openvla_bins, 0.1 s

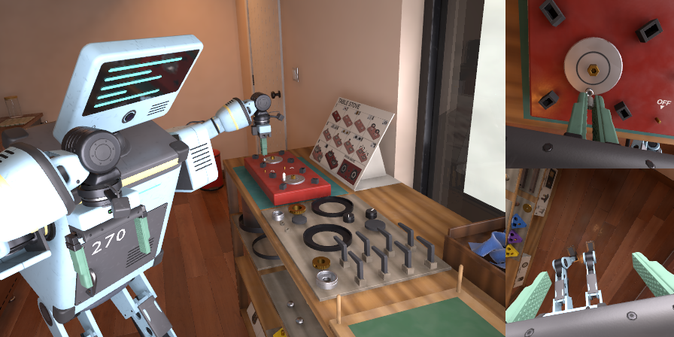R -240 165 696, 8 94 33, -60 31 -74, 110. L 47 -71 1637, 8 94 34, 19 32 -93, 9. Base. Camera 1479, -8 -94 -33

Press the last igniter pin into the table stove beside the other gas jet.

128 128 128 128 128 128 255 128 130 128 128 128 128 0 128 128 128
